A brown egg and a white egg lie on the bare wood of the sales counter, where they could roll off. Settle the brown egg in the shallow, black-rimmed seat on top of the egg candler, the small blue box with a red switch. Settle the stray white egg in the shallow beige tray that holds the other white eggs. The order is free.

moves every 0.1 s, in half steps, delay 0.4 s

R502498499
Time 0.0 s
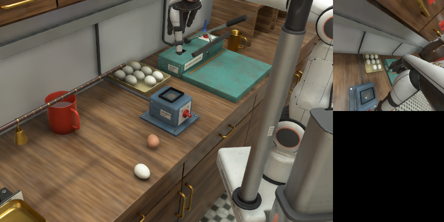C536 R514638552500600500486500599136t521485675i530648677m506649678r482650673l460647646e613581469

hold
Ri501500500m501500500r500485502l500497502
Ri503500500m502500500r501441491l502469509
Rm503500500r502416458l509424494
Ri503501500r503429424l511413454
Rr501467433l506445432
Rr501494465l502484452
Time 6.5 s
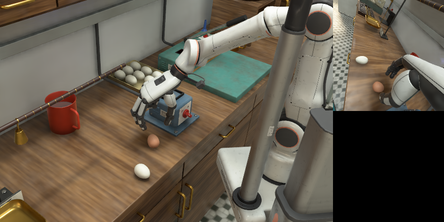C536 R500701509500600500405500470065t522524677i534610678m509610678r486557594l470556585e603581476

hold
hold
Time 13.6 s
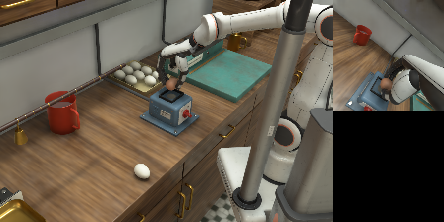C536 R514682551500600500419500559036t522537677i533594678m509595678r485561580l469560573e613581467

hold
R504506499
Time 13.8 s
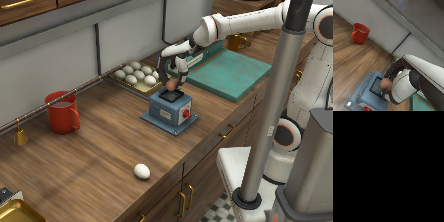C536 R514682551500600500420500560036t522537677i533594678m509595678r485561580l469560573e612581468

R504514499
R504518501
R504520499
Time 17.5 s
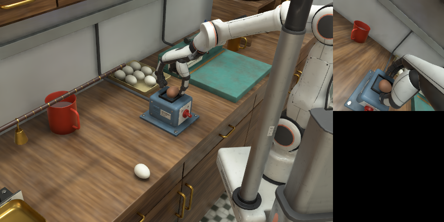C536 R515685551500600501420500560068t521522677i534610678m509611678r486557594l470555585e612581468

R499486496
hold
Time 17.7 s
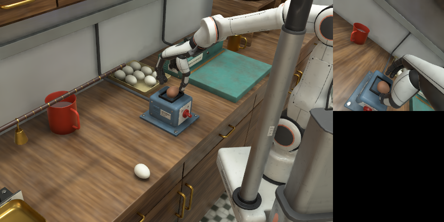C536 R514680551500600501420500560066t521523677i534610678m509610678r486557594l470555585e613581467

hold
R503498501
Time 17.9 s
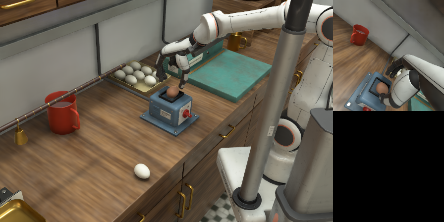C536 R514678550500600501420500560066t521523677i534610678m509610678r486557594l470555585e614581466

hold
R501498496500498500500
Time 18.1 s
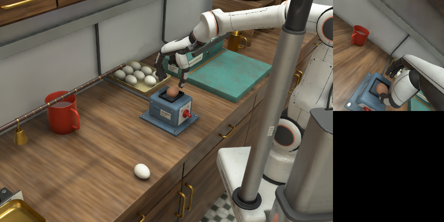C536 R514678550500600500420500560066t521523677i534610678m509610678r486557594l470555585e614581466

R498496488500494500500
R496492482500490500500
R496490476498488501500
R495492470498486501500
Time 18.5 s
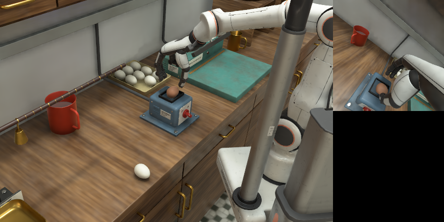C536 R514677549500600500419500559066t521523677i534610678m509610678r486557594l470555585e614581466

R495492466500482500500
R494494462500480500500
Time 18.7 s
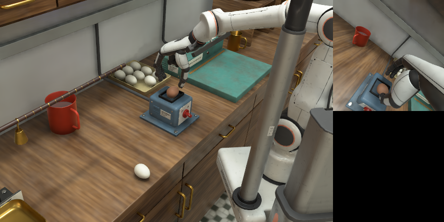C536 R513677548500600501417500556066t521523677i534610678m509610678r486557594l470555585e615581466

R492496456498480501500
R490496451498478501500
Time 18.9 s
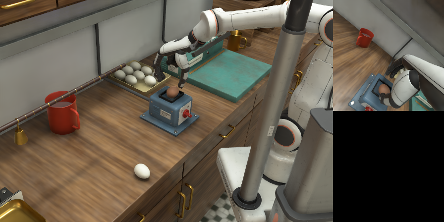C536 R512676544500600500414500550066t521523677i534610678m509610678r486557594l470555585e616582465

R490496444498476501500
R487498439498474501500
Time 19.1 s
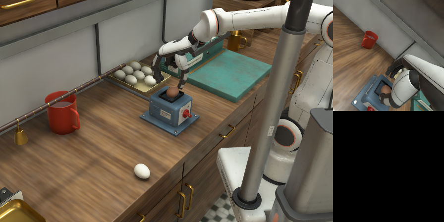C536 R511675539501600501410500543066t521523677i534610678m509610678r486557594l470555585e617582464

R483500436498472501500
R485504433498472501500
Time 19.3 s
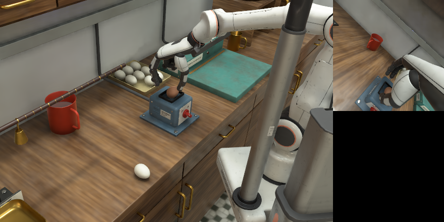C536 R510675535501600501407500538066t521523677i534610678m509610678r486557594l470555585e618582463

R483508430498472501500
R481512428496472501500
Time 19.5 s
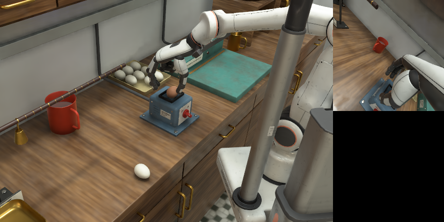C536 R508675529501600501404500528066t521523677i534610678m509610678r486557594l470555585e620582463

R480512425496470501500
R480512426498470501500
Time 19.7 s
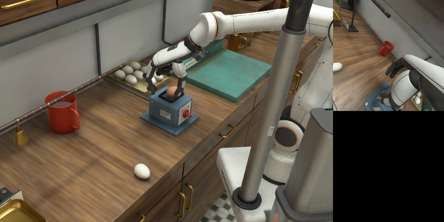C536 R506676520501600502401500515066t521523677i534610678m509610678r486557594l470555585e621582463

R480514426498470501500
R480518426496470501500
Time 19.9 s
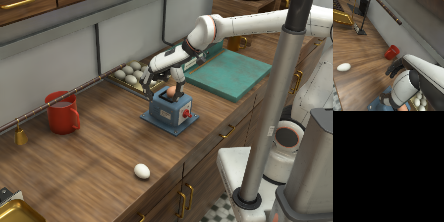C536 R504677513501600501400501507066t521523677i534610678m509610678r486557594l470555585e621582464

R481522428496470501500
R483528430496470501500
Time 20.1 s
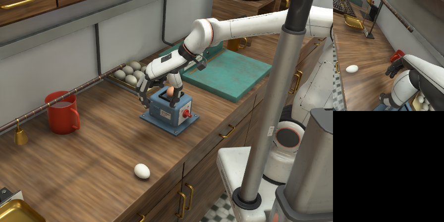C536 R502678505501600502400501495066t521523677i534610678m509610678r486557594l470555585e621582465

R485530433496470501500
R485532442496472501500
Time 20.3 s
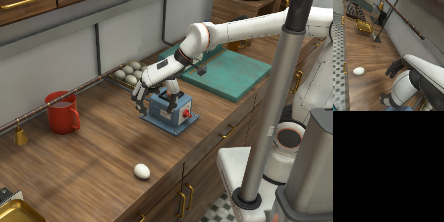C536 R499681495501600501402501481066t521523677i534610678m509610678r486557594l470555585e620582467

R485532448497472503500
R487532454497472503500
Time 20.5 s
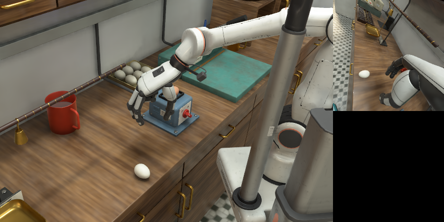C536 R497683490501600501404501472066t521523677i534610678m509610678r486557594l470555585e617581469

R489530459498474501500
R493530466498476501500
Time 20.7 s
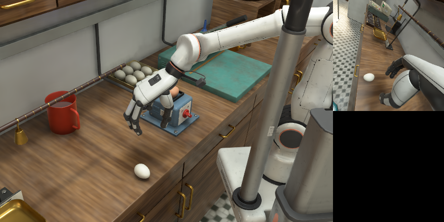C536 R495687483501600501408501462066t521523677i534610678m509610678r486557594l470555585e613581471

R496530474498478501500
R498530480498480501500
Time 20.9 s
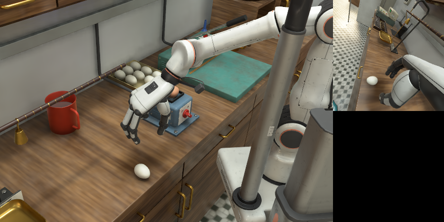C536 R493691476500600501414501449066t521523677i534610678m509610678r486557594l470555585e609581472

R499528484498482501500
R498526486498482501500
